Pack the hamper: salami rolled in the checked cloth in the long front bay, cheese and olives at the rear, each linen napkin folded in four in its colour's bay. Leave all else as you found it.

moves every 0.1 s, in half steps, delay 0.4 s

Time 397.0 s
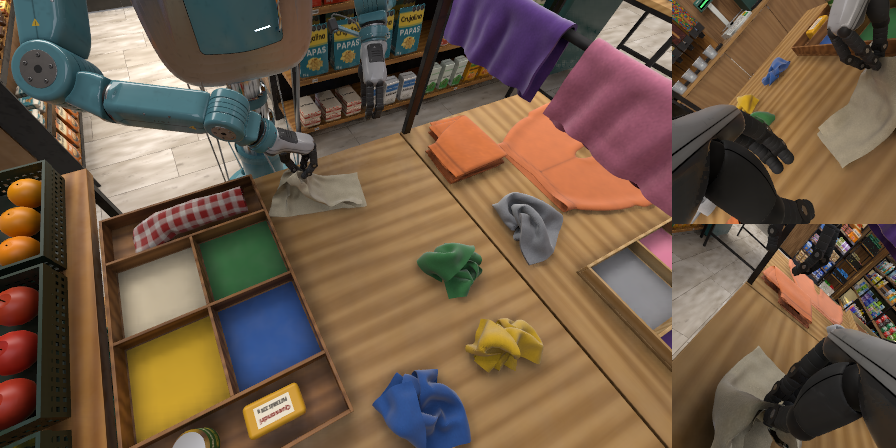C557 R485636369510599503596490526000t514536625i522548625m503548626e388583368 L524621408502600492480508598040t515481624i521425626m504425625e535593504

R481530494499502503500
R480534492497502504500
R480536492497502504500
R483536493499502503500
R484536495500502504500
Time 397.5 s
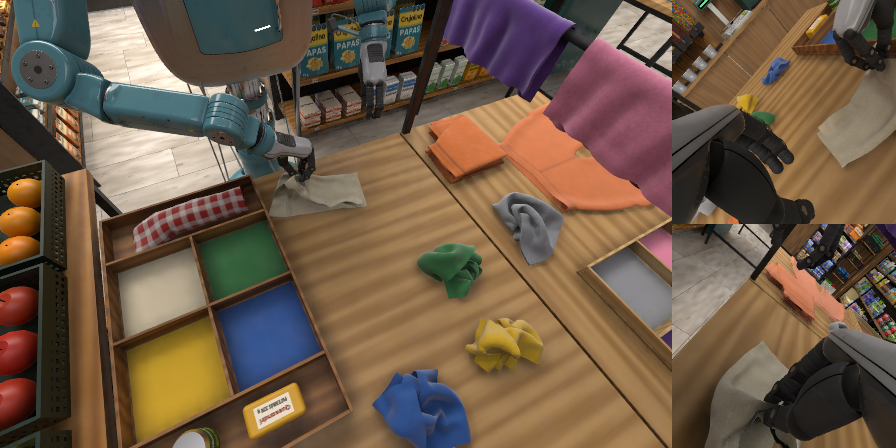C557 R483640368508600503596491525000t514536625i522548625m503548626e386584369 L524621408502600492480508598040t515481624i521425626m504425625e535593504

R485536497498502505500
R487534496498502505500
R489530497497502504500
R493522499499502503500
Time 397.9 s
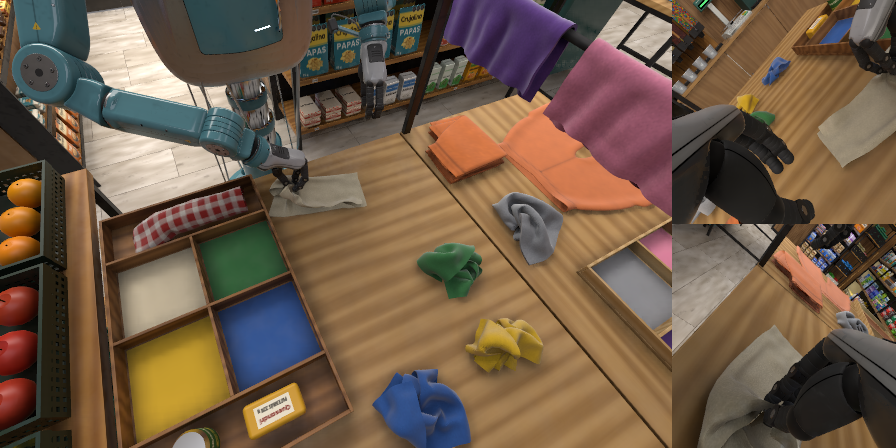C557 R479647366506600502597494524000t514536625i522548625m503548626e385586370 L524621408502600492480508598040t515481624i521425626m504425625e535593504

R496512500
hold
hold
hold
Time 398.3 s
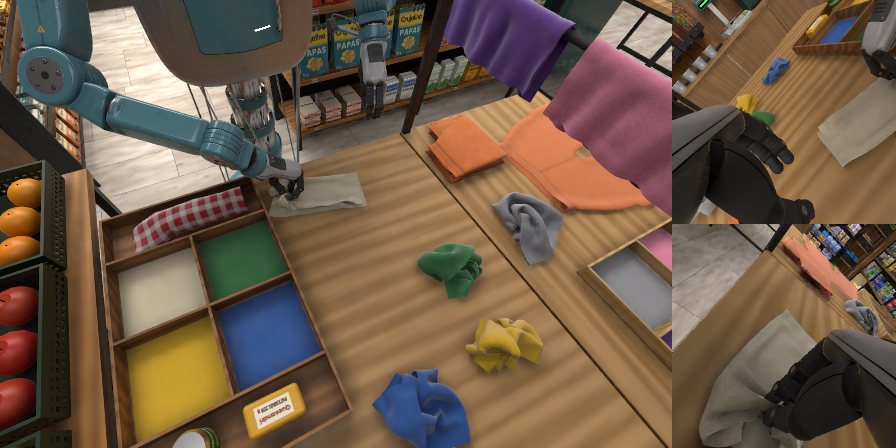C557 R476654366503600500597497523000t514536625i522548625m503548626e385587372 L524621408502600492480508598040t515481624i521425626m504425625e535593504

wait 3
R500504500
hold
R500504500
R500504500
R500506500
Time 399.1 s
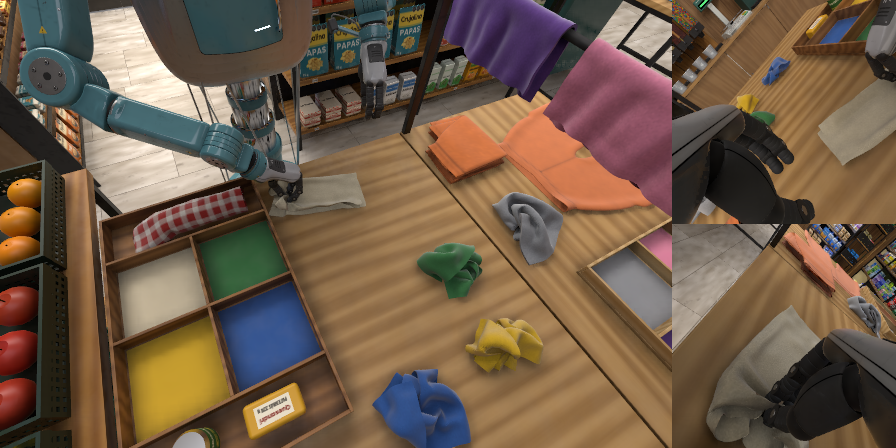C557 R476655366502600500597498522000t514536625i522548625m503548626e385587372 L524621408502600492480508598040t515481624i521425626m504425625e535593504

hold
hold
hold
Rt503522492i498487495m501493496
R497504499t502510496i499499499m501504499
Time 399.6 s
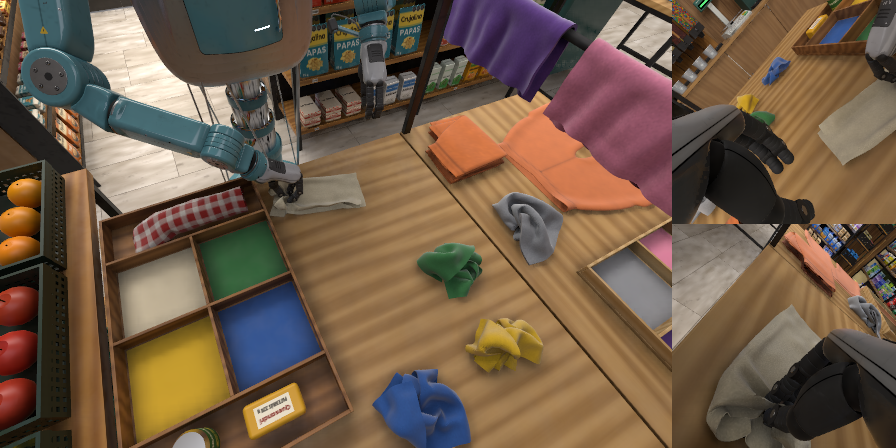C557 R476656366502600500597498522000t514536625i521548625m503547626e385587372 L524621408502600492480508598040t515481624i521425626m504425625e535593504

R495504498t502491499i500520502m499524502
R493504499t502481500i500526501m500531502
R495502498t501478501i500523500m501523500
R497500499t500486501i500514499m502514498
Rt500495500m502507497
Rm500501499
hold
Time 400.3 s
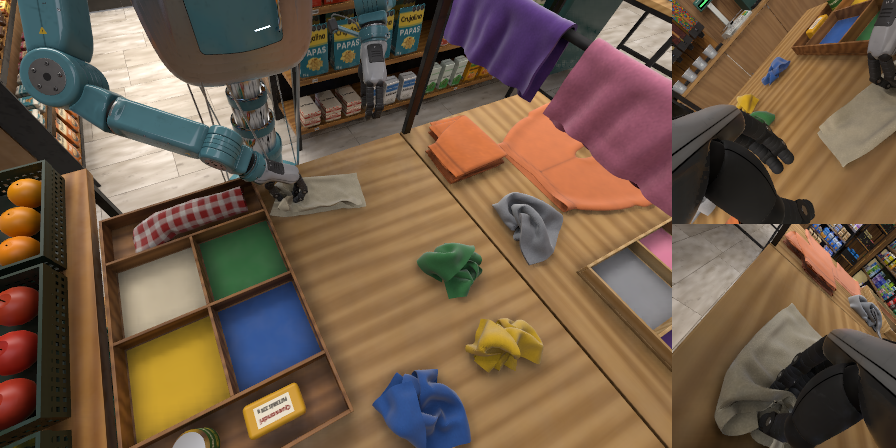C557 R475656365502600500597498522037t516521625i521571626m503574627e384588372 L524621408502600492480508598040t515481624i521425626m504425625e535593504

Rm499497501
hold
hold
R500492500 L498504492500502500500
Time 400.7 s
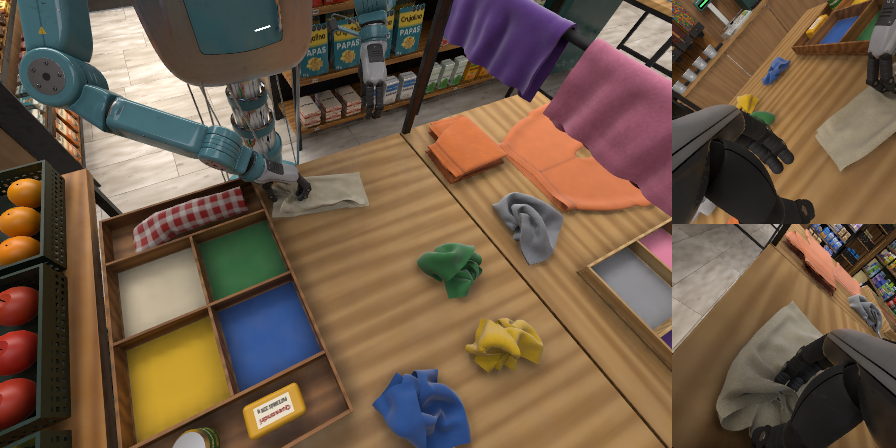C557 R474656365502600501597498522047t515516625i521577626m504579625e384588372 L524621408502600492480508598040t515481624i521425626m504425625e535593504

R500484500 L494510485500504500500
R499476498 L492516475500506500500
R499472498 L488520468500508500500
R499470498 L486522464498508501500
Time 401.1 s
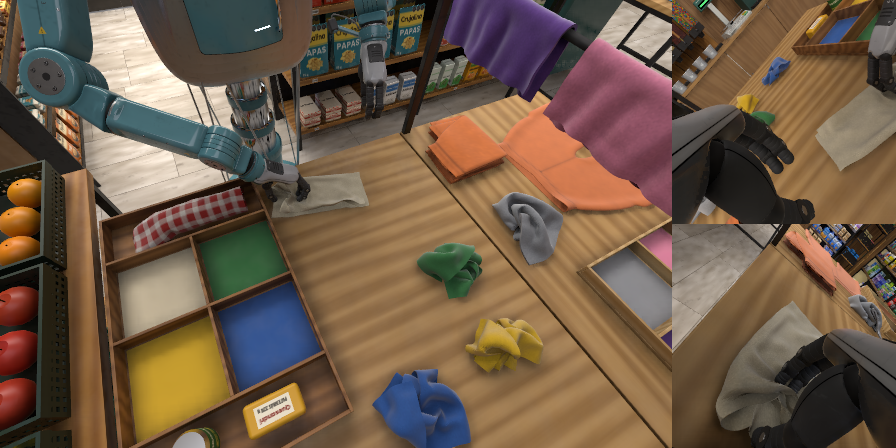C557 R474656365502600501597498522046t515516625i521578626m504577625e384587372 L524621407502600492481508598040t515481624i521425626m504425625e535593503

R500468500 L488522464498508501500
R499468498499502503500 L489522465500508500500
R497470495499506503500 L487520466500508500500
R495472491500508500500 L486520464500506500500
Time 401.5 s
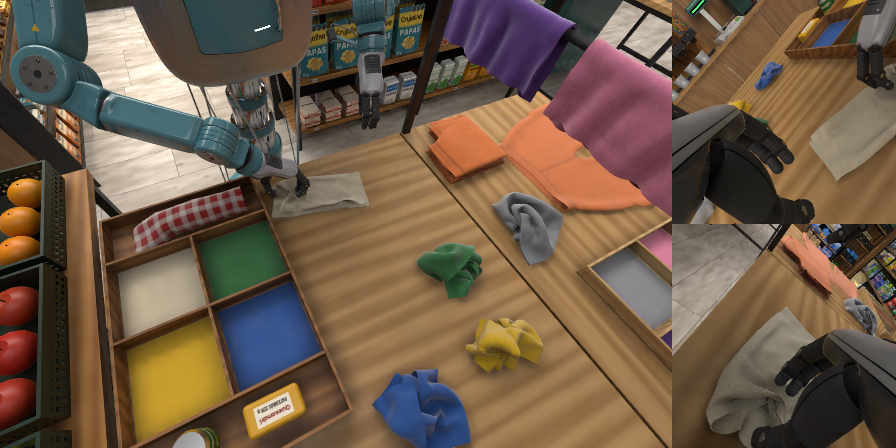C557 R474650365502600500597498522046t515516625i521578626m504577625e382586370 L521625401501600492486508599040t515481624i521425626m504425625e534596497

R493474490500508500500 L486522464498506501500
R491474487501508502500 L487522466498508501500
R491474482501508502500 L489522465500508500500
R490474480501508502500 L488520464500508500500
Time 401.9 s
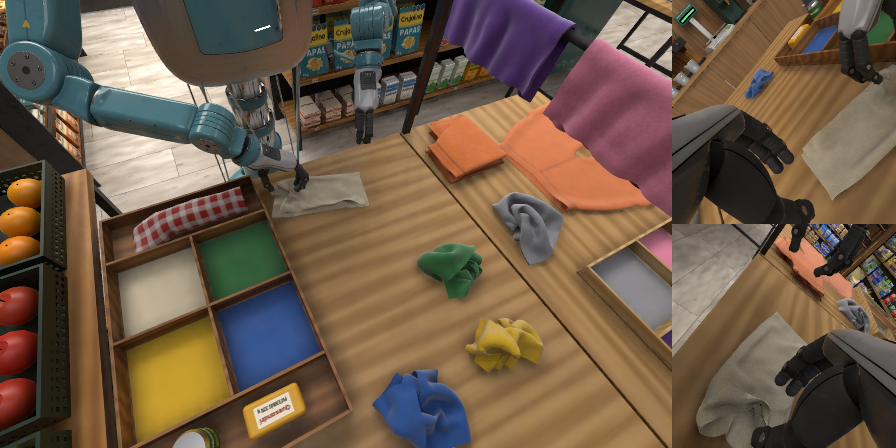C557 R474643364501600500598499519046t515516625i521578626m504577625e380583369 L519630393501600492491508599040t515481624i521425626m504425625e532599490

R489476479500508500500 L487520466498508501500
R491480482500508500500 L491516473498506501500
R494486488 L494512480499504498500
R496494493 L497506490
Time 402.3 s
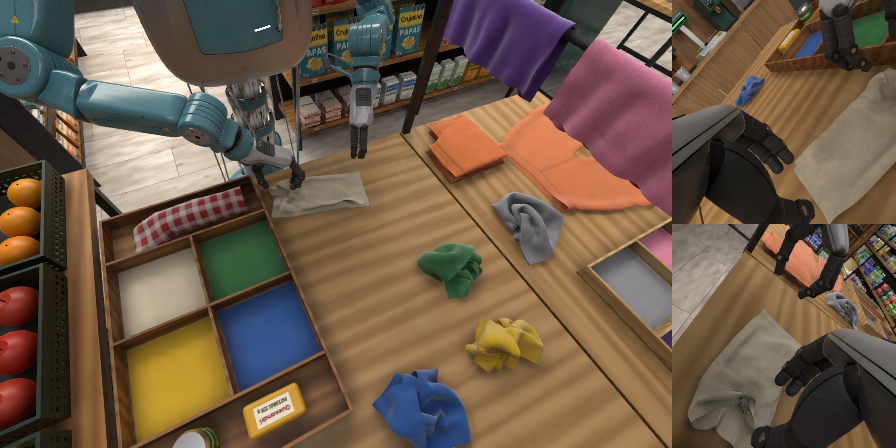C557 R472638361500600500599500513046t515516625i521578626m504577625e378581367 L516634385500600492497508600040t515481624i521425626m504425625e531601483

R498498496 L498502496
hold
hold
hold
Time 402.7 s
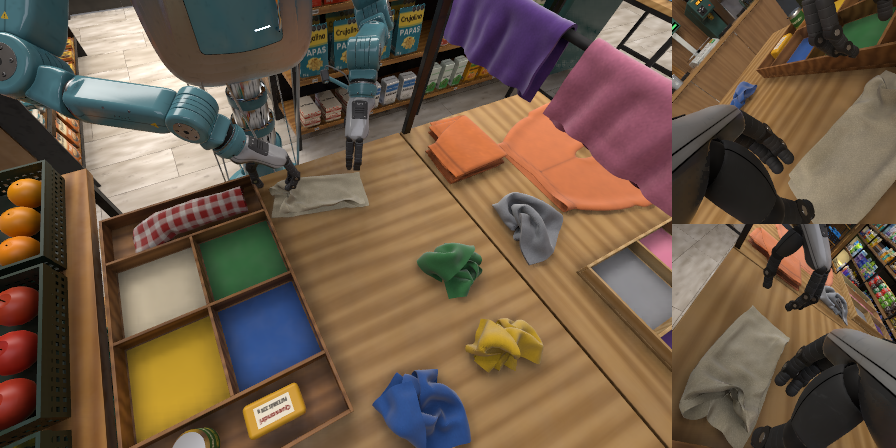C557 R470635358500600500600500509046t515516625i521578626m504577625e376580366 L514637381500600492500508600040t515481624i521425626m504425625e530602479

Le477512503
Le452524503
Le437526501
Le436524498
L500500500500500500500e441518495
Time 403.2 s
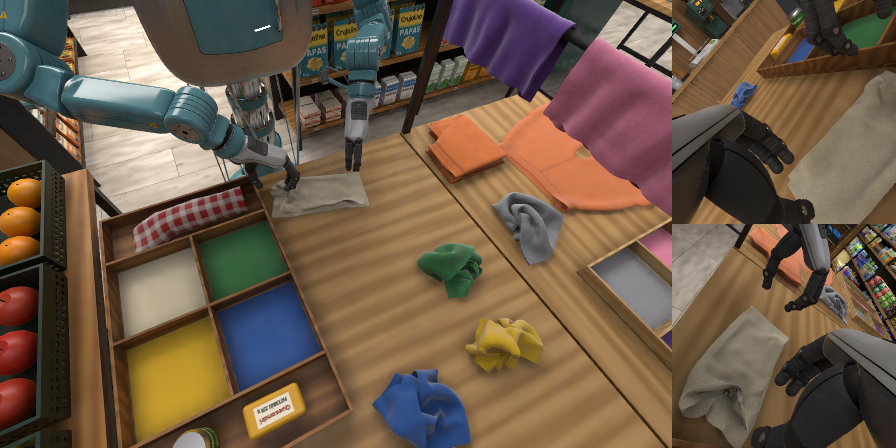C557 R470635357500600500600500509046t515516625i521578626m504577625e376580366 L514637381500600491500509600040t515481624i521425626m504425625e528603479

Le464510496
hold
hold
hold
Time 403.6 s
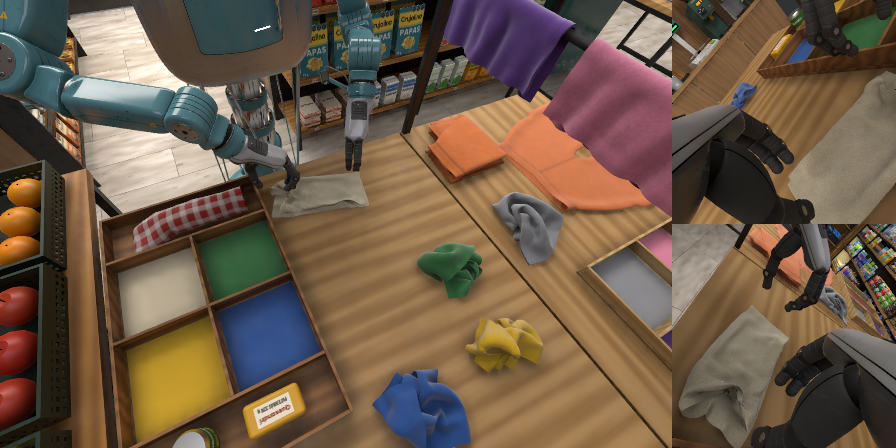C557 R470635358500600500600500509046t515516625i521578626m504577625e376580366 L514637381500600491500509600040t515481624i521425626m504425625e515608479

R490496498498504501500t500499500i500501500m500501500 L490500494500498500500t500501500i500499500m500499500
R477490499497506499500t500496500i500504500m500505500 L479500486503496501500t500502500m500498500
R462484497495508496500 L467500476503494501500e485504472
R453480493495510496500 L460500471504492500500i500499500e492502468
R449478493495510496500 L456500471504490500500e495500464
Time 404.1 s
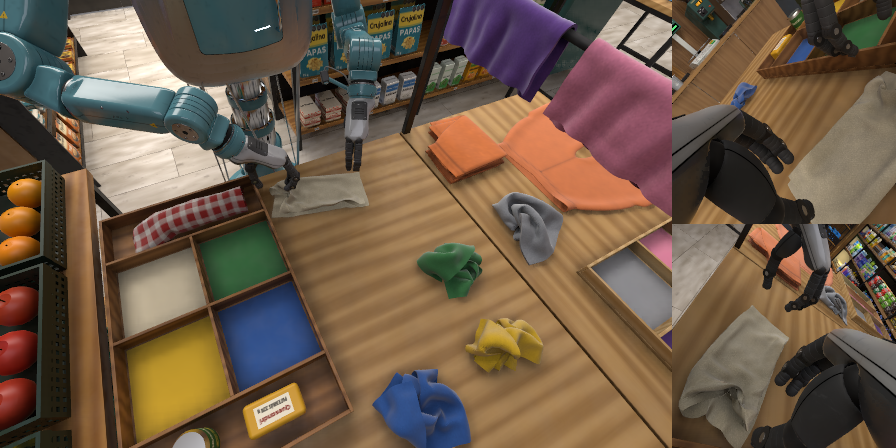C557 R470635358500600500600500509047t515516625i521578626m504577625e375580366 L514637381500600491500509600040t515481624i521425626m504425625e513608478

R449478493495510496500 L455498469503490501500e497498463
R448482496495510496500 L455500469503492501500e496496462
R448482496495510496500 L452502469502492499500e496494462
R447484494495510496500 L452506469502492499500e501492459
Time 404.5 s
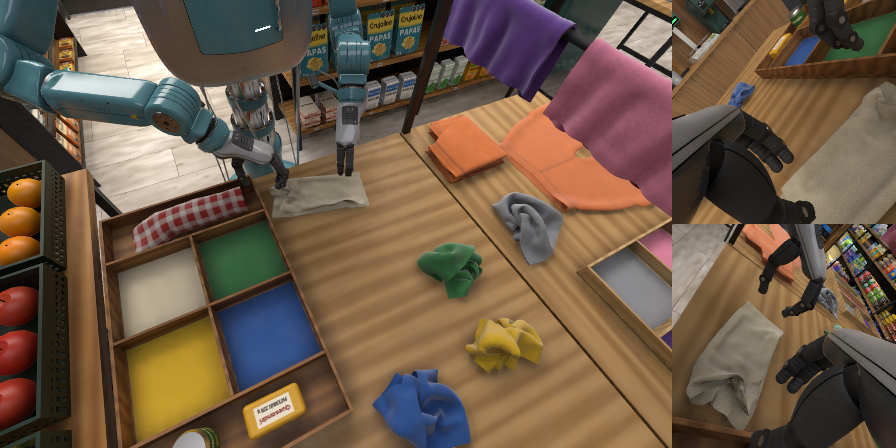C557 R462631356503600497600498502054t515513625i521581626m504582625e364578368 L507637376500600494495506600044t515482624i521424626m504423625e510609471

R447484494495510496500 L450506470503494501500e505490454
R445486495493510495500 L450508470503494501500e505488453
R446486496491510496500 L450510470503492501500e500488453
R444484496489510497500 L451512471503492501500e485490458
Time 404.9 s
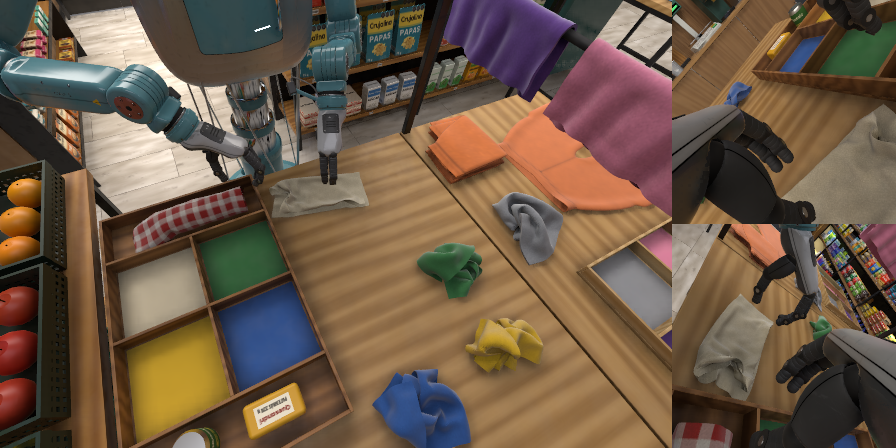C557 R450627355506600492600494495054t515512625i521581626m504582625e352574371 L497638369501600496489504599044t515482624i521424626m504423625e510608463

R444484496489510497500 L455514474503494501500
R444486496487512498500 L458516477503494501500
R444490497487512498500 L464518478503492501500
R446492496487510496500 L470526482501492502500
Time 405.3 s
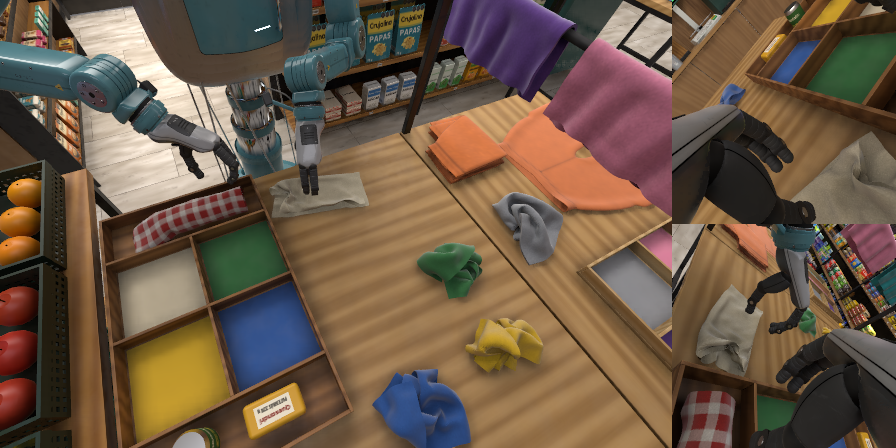C557 R439623354508599486599490488054t515512625i521581626m504582625e339568376 L486640363501600498483502599044t515482624i521424626m504423625e509605453

R451494496489510497500 L475534486500494500500e485496485
R462498497492510497500 L482534491500496500500e502494486
R477498494495510498500 L490528494498496501500e503496489
R489500497 L496518497
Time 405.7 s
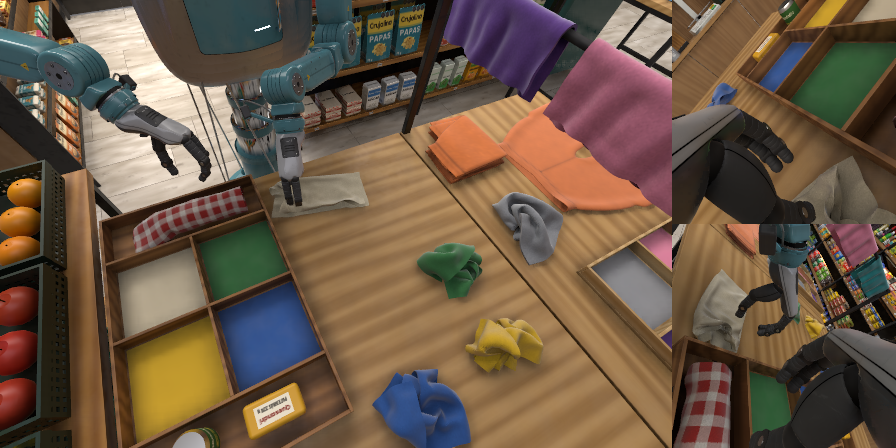C557 R428620352509597477597487481054t515512625i521581626m504582625e331562381 L478643358500600500478500598044t515482624i521424626m504423625e503604448

R496500497500504500500
L500500500500500500500
hold
hold
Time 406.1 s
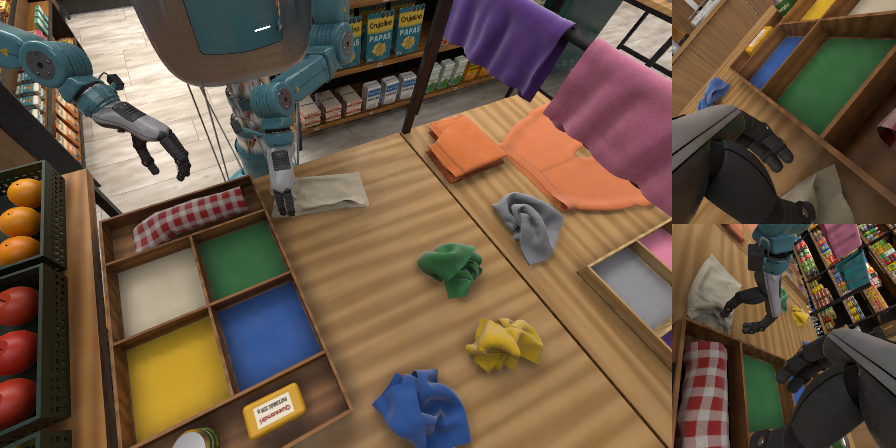C557 R420619351510595470595483475054t515512625i521581626m504582625e325555386 L474650356500600500474500597044t515482624i521424626m504423625e501603445

L499510498
L497520499e504496495
L497524499e510496493
L497522499e507496492
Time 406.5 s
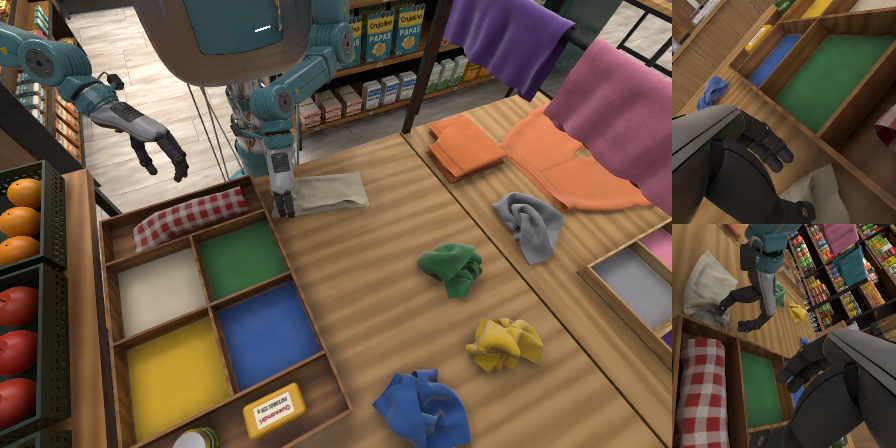C557 R419619351509595470595483474054t515512625i521581626m504582625e325555386 L474650356500600500474500597044t515482624i521424626m504423625e501603445

L498514501e504498495
R498500501
hold
L500500500
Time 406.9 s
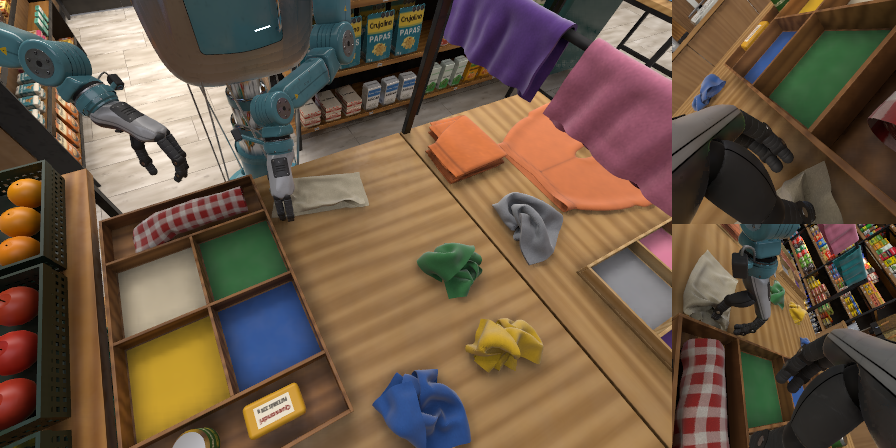C557 R420620351509595470595483474054t515512625i521581626m504582625e325555386 L473655356500600500474500597044t515482624i521424626m504423625e502603444

Lt500497500i500504500m500503500
Lt500495500i500506500m500505500
Li500506500m500505500
Lt500496500i500506500m500505500
Lt500496500i500506500m500505500
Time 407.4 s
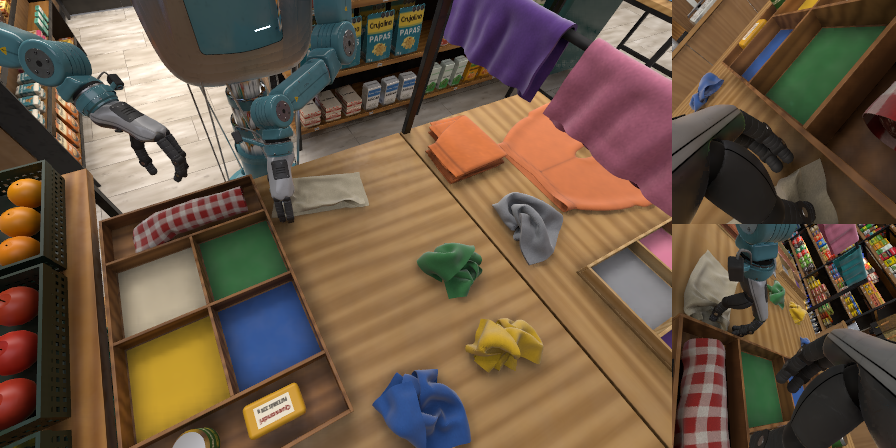C557 R419620351509595470595483474054t515512625i521581626m504582625e325555386 L473656356500600500474500597044t515482624i521424626m504423625e502603444

Li500506500m500505500
Lt500496500i500506500m500505500
Lt500496500i500506500m500505500
Lt500496500i500506500m500505500
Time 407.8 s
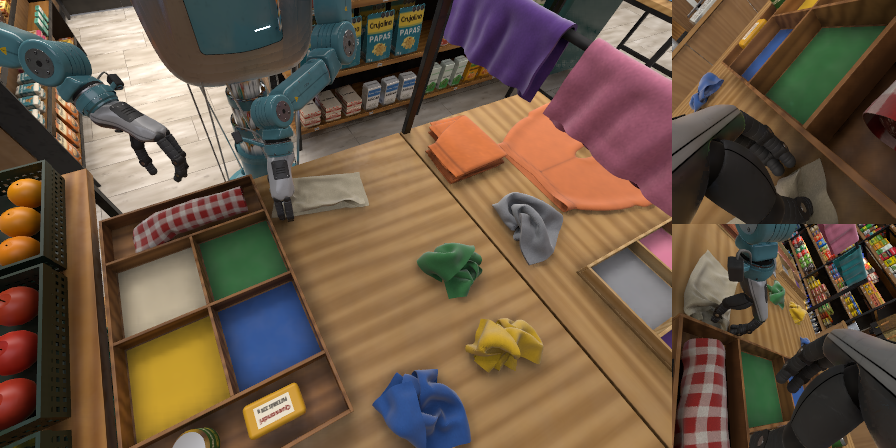C557 R419620351509595470595483474054t515512625i521581626m504582625e325555386 L473656356500600500474500597031t515477624i521432626m504430625e502603444

Lt500496500i500506500m500505500
Lt500496500i500507500m500505500
Lt500496500i500507500m500505500
Lt500495500i500507499m500506500
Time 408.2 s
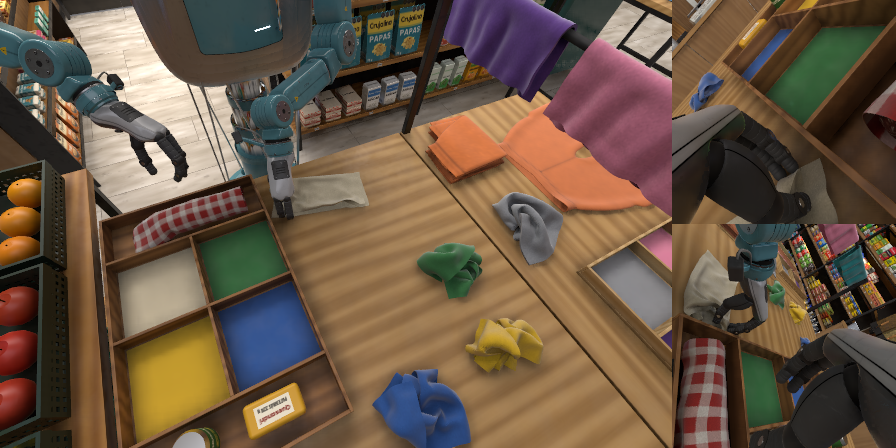C557 R419620351509595470595483474054t515512625i521581626m504582625e325555386 L473656356500600500474500597020t515473624i521439626m504436626e502603444

Lt500495500i500508498m500506500
Lt499495500m500506499
Lt499495500m500506499
Lt500494500m500505500
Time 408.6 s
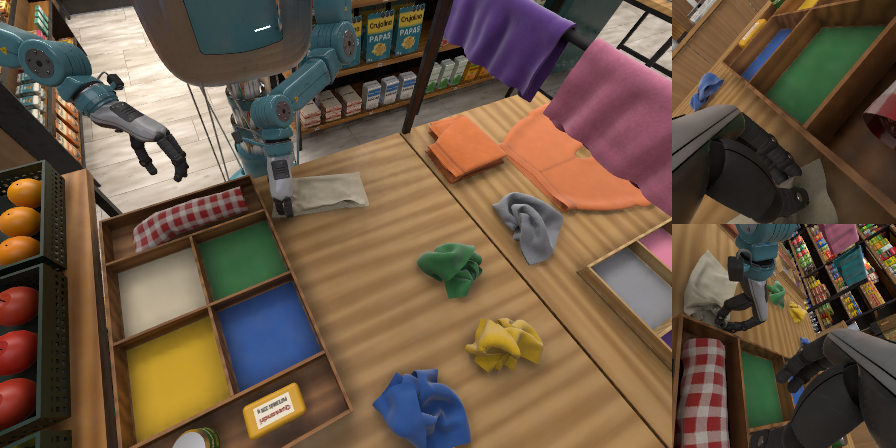C557 R419620351509595470595483474054t515512625i521581626m504582625e325555386 L473656356500600500474500597008t516468624i521447626m505443626e502603444

Lt500493499m500505500
Lt501493498i499504498m500501499
Lt501485495i499509496m500504497
Lt502479492i498514494m500506496
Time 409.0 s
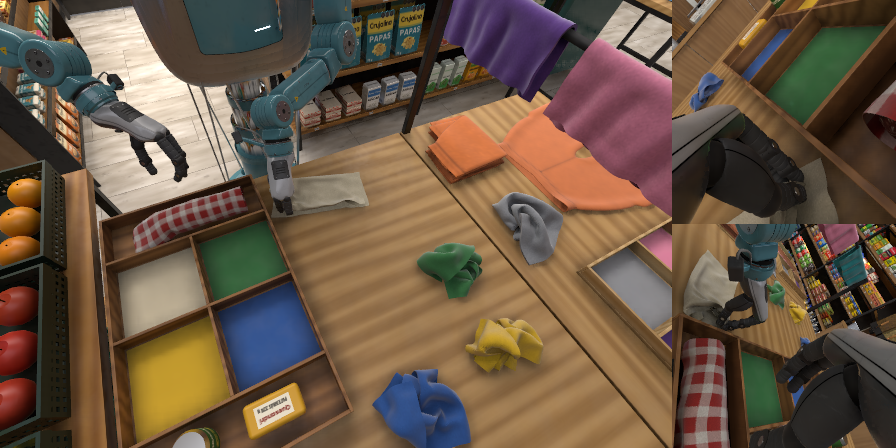C557 R419620351509595470595483474054t515512625i521581626m504582625e325555386 L473656356500600500474500597000t515465625i521451625m504450625e502603444

Lt502478491i498515493m500507496
Lt502478492
hold
Li500516493
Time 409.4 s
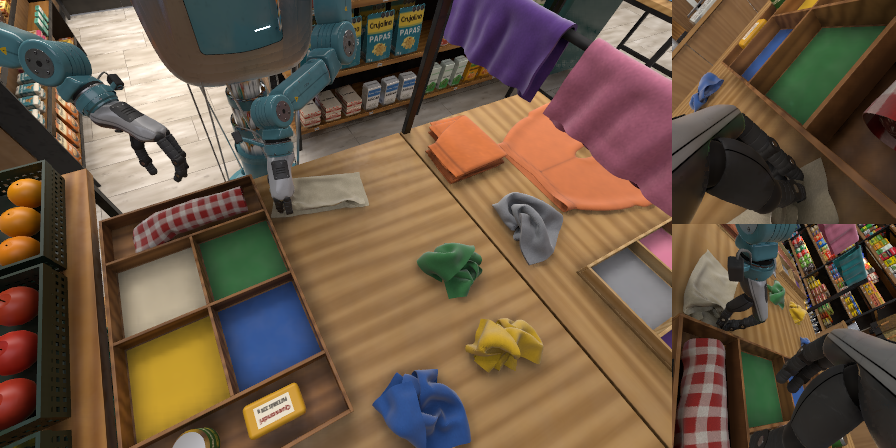C557 R419620351509595470595483474054t515512625i521581626m504582625e325555386 L473656356500600500474500597000t515463625i522450625m504450626e502603444

Lt504479492
hold
hold
hold
